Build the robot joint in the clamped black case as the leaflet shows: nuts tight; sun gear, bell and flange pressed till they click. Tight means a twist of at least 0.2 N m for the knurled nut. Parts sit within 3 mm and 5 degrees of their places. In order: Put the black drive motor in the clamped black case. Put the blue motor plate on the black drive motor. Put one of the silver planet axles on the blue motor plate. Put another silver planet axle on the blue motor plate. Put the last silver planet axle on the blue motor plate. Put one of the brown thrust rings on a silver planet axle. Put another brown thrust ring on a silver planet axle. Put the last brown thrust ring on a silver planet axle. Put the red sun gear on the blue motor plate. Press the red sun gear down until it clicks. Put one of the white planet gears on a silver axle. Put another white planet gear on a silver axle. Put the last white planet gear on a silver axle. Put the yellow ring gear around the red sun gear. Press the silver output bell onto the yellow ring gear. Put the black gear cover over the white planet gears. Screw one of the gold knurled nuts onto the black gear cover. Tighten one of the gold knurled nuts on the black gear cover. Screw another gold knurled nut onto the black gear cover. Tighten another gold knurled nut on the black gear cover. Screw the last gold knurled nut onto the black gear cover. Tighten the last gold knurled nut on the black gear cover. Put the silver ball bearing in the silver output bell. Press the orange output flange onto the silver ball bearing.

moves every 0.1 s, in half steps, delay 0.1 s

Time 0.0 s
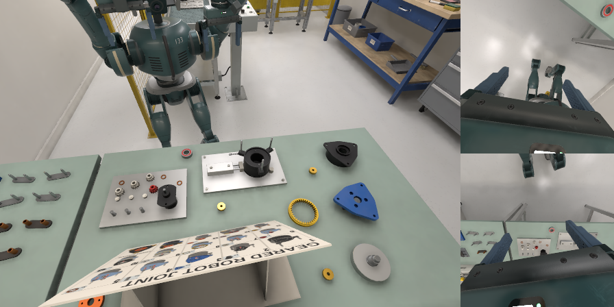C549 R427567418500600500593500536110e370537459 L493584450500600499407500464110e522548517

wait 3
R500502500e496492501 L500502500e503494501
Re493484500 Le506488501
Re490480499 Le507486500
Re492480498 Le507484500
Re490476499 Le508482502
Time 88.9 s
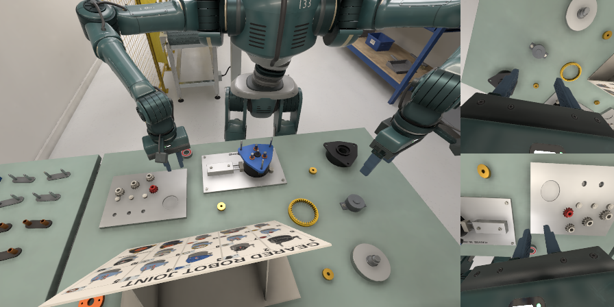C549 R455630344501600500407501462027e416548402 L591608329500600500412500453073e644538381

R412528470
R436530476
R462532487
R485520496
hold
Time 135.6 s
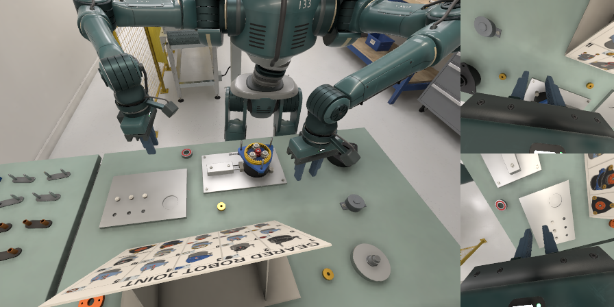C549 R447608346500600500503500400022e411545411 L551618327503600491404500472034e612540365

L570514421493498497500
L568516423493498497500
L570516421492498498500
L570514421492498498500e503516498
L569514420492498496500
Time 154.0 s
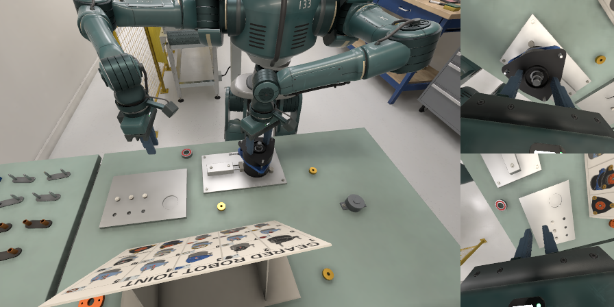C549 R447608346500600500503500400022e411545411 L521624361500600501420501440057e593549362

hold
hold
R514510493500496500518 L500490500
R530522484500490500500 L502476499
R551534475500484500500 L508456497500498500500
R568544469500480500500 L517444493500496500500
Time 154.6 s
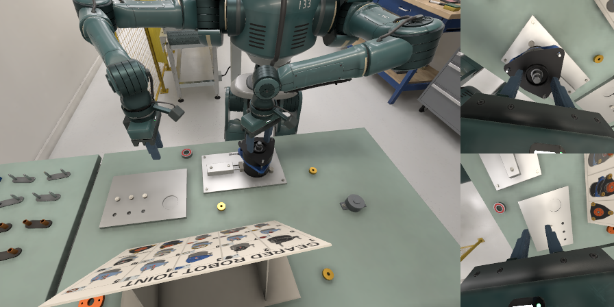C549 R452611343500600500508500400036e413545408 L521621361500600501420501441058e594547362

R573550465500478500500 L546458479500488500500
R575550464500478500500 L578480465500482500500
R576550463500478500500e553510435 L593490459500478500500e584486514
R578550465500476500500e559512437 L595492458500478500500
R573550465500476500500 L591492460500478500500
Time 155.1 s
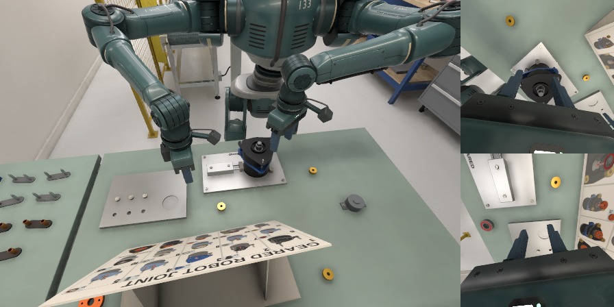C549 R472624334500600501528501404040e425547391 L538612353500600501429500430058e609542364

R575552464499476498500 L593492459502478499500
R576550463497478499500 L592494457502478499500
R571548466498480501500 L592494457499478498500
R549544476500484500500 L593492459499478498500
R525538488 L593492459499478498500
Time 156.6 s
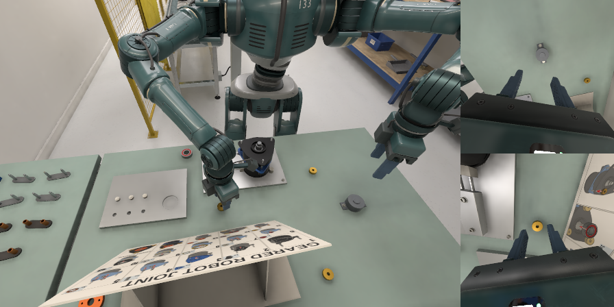C549 R493642324500600500549500413040e446558375 L591608329500600500466500406058e645543381

R494538499
R496538498
R499530498
R502518499
R500508500
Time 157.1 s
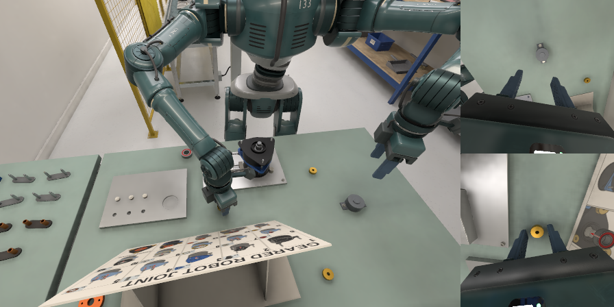C549 R492651323500600500549500413040e447563374 L591608329500600500466500406058e645543381

hold
hold
R500500500500500500475
hold
hold
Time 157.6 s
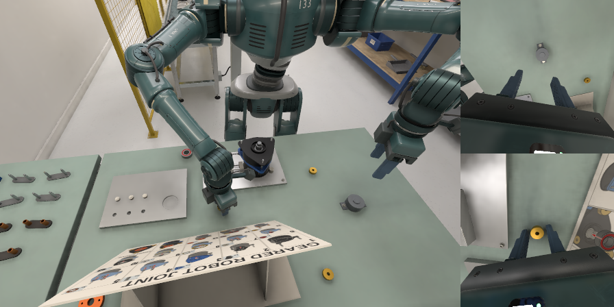C549 R492652323500600500549500413031e448564374 L591608329500600500466500406058e645543381

hold
hold
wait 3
R501484502
R502464503500498500500
R509436506498494501500
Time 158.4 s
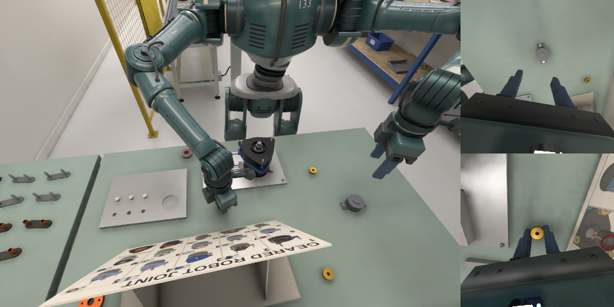C549 R493651324500600500549500413025e447563374 L591608329500600500466500406058e645543381

R519416514500490500500e491448504 Le500500500
R531406525500482500500
R541410533501476502500
R549412537501472502500
R556418540502470499500
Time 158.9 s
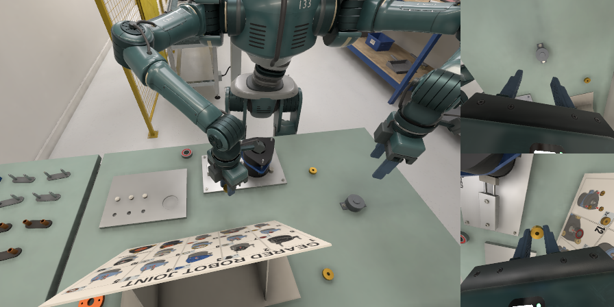C549 R499629328500600499560500420025e445551375 L591608329500600500466500406058e645543381

R559434545502468499500
R560452546501466502500
R564474549500464500500
R564494549500464500500
R554510541500470500500e534496487
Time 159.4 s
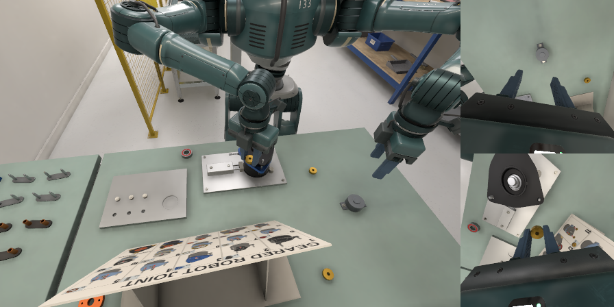C549 R515613340500600500582500442025e450543374 L591608329500600500466500406058e645543381

R542522530502478499500
R522528514502488499500
R506528506500490500500
R500516500500464500500
R500506500500430500500
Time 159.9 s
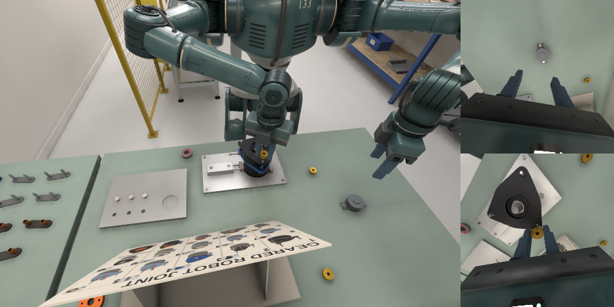C549 R524619347500600500591500459025e456544371 L591608329500600500466500406058e645543381

R499500498500414500500
R500500500500412500500
R500500500501414502500
R500500500501412502500e500500500
R500498500500412500500
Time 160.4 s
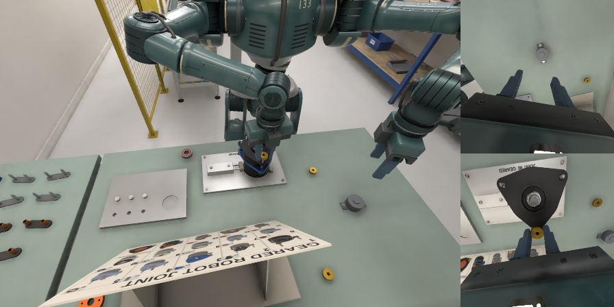C549 R524620347500600500595500532025e455547371 L591608329500600500466500406058e645543381

R500498500500416500500
R500500500500448500500
hold
hold
hold
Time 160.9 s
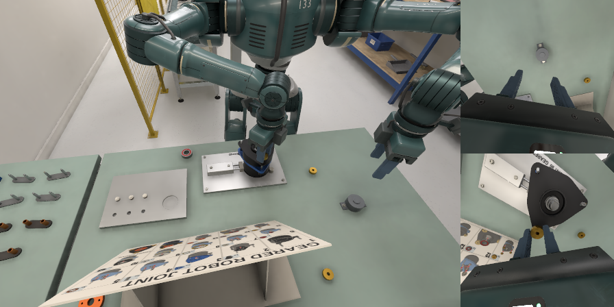C549 R524619347500600500563500578025e455547371 L591608329500600500466500406058e645543381

R500504500
R500506500
R500510500
R500512500
R502512499
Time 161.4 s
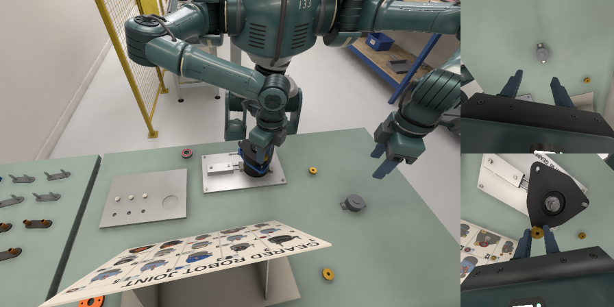C549 R524621347500600500563500577025e455548371 L591608329500600500466500406058e645543381

R501510497
R499510498
R500508500
hold
hold
R500504500500544500500
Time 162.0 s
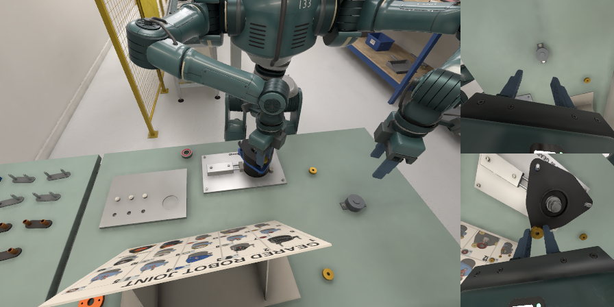C549 R524623347500600500563500577025e455550371 L591608329500600500466500406058e645543381

R500504500500588500500e504492499
R500504500500606500500
R500504500500610500500
R500504500500610500500
R500504500500610500500
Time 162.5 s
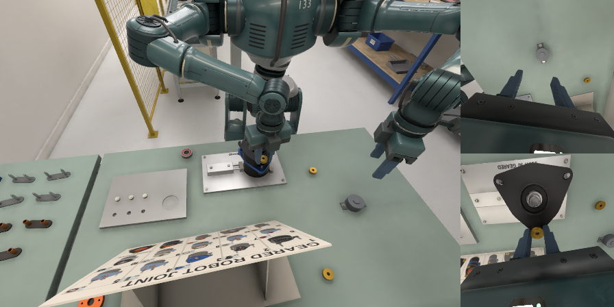C549 R524623347500600500599500517025e456548371 L591608329500600500466500406058e645543381

R500504500499610498500
R500504500499608498500e503488501
R500504500500608500500
R500504500500610500500
R500504500499608498500
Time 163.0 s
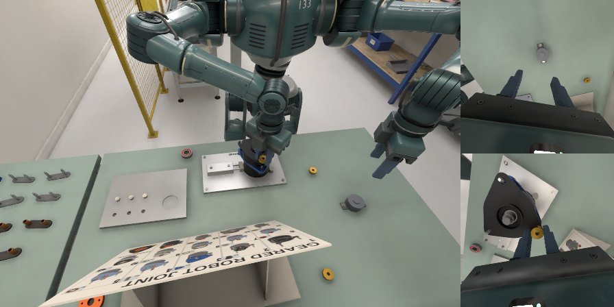C549 R524623347500600500567500426025e456546371 L591608329500600500466500406058e645543381

R500504500499608498500
R500504500500610500500
R500504500500608500500
R502504499499608498500e503490501
R502504499499610498500
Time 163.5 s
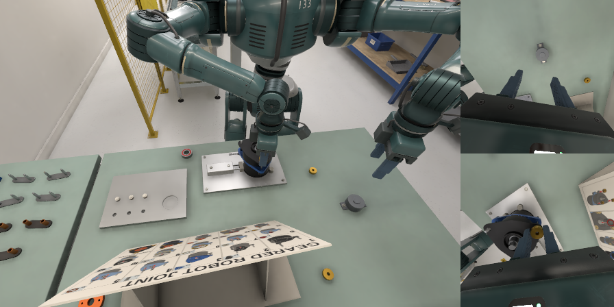C549 R524623347500600500474500404025e456546371 L591608329500600500466500406058e645543381

R502504499500610500500
R500504500500608500500
R500504500500610500500e507488500
R500504500500610500500
R499504498500608500500
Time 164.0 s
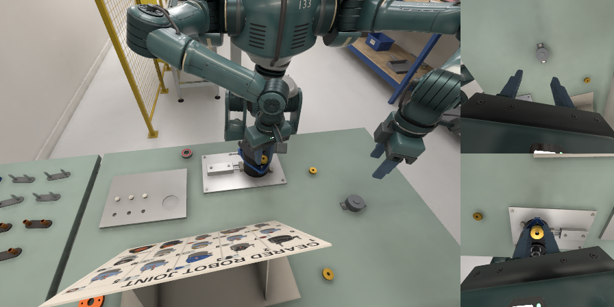C549 R524623347500600500404500471025e458543371 L591608329500600500466500406058e645543381

R499504498499608498500
R499504498497610499500
R499504498500610500500
R499504498500610500500e510484501
R499502498500608500500
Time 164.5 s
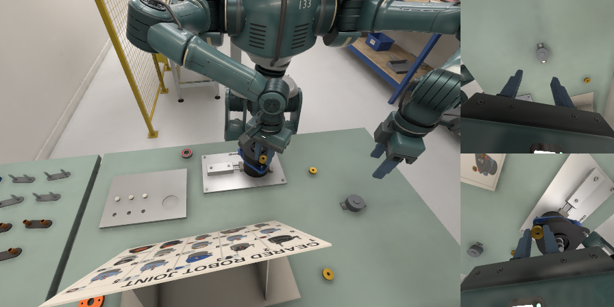C549 R524623347500600500424500565025e459540371 L591608329500600500466500406058e645543381

R499502498500610500500
R499502498500602500500
R499502498500562500500
R500502500500524500500
hold
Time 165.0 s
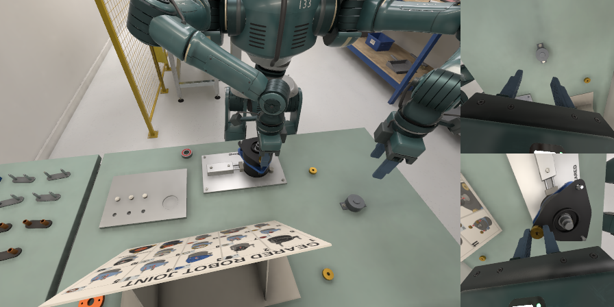C549 R524623347500600500501500600025e460537372 L591608329500600500466500406058e645543381

hold
R500502500500452500510
R500502500500406500507
R500502500500390500500
R499500498500390500500
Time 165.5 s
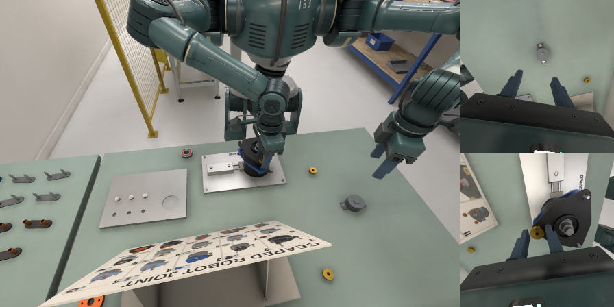C549 R524624347500600500469500595033e460539371 L591608329500600500466500406058e645543381

R500500500500388500500e497508499
R500500500500390500500
R500500500498386501500
R500500500499388503500
R500500500501388502500
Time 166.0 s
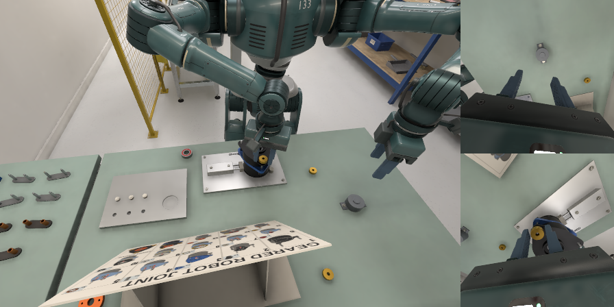C549 R524624347500600500402500522032e458542371 L591608329500600500466500406058e645543381

R500500500500390500500
R500500500500390500500e497506499
R500500500501388502500
R500502500501388502500
R500502500500388500500
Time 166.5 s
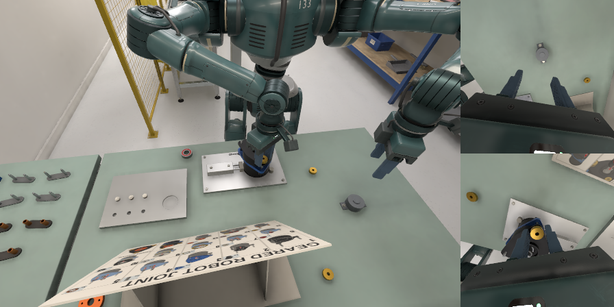C549 R524624347500600500432500427032e457544371 L591608329500600500466500406058e645543381

R500500500500388500500
R500500500500390500500e500502500
R500500500501388502500
R500498500501388502500
R500500500500390500500
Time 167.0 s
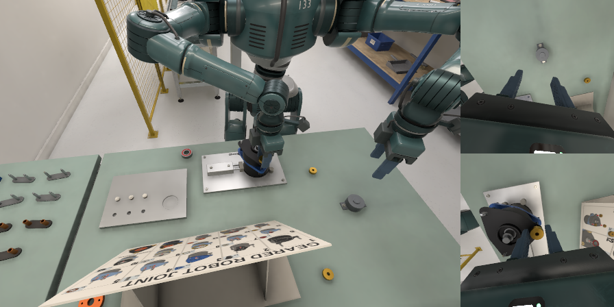C549 R524624347500600500529500404032e457546371 L591608329500600500466500406058e645543381

R500500500500388500500
R500500500501388502500
R500500500501388502500e502502499
R500500500500390500500
R500500500500406500484
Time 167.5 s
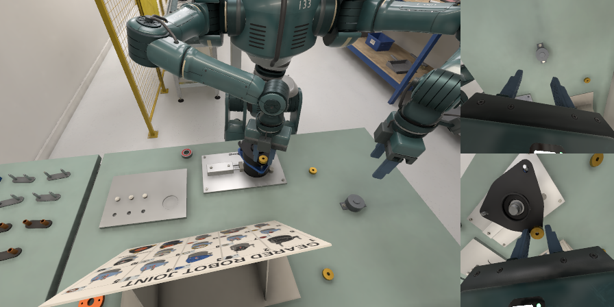C549 R524624347500600500597500477032e456548371 L591608329500600500466500406058e645543381

R500502500500482500500
R500500500500562500500
R500500500500604500500e503488501
R500500500500612500500
R500500500500612500500
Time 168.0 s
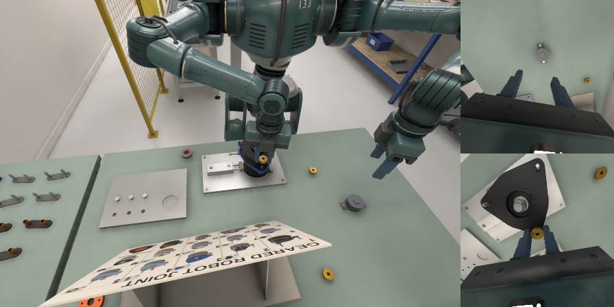C549 R524624347500600500596500473025e456548371 L591608329500600500466500406058e645543381

R500500500499612498500
R500500500499612498500
R500500500499610498500e503490501
R500500500499612498500
R500500500499612498500
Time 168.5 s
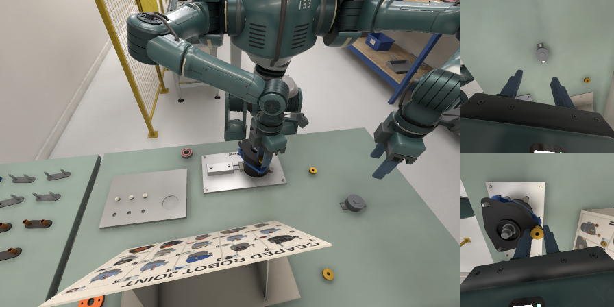C549 R524624347500600500526500403024e456546371 L591608329500600500466500406058e645543381

R500500500499612498500
R500500500499612498500
R500500500500612500500e507486500
R500500500500612500500
R500500500500612500500
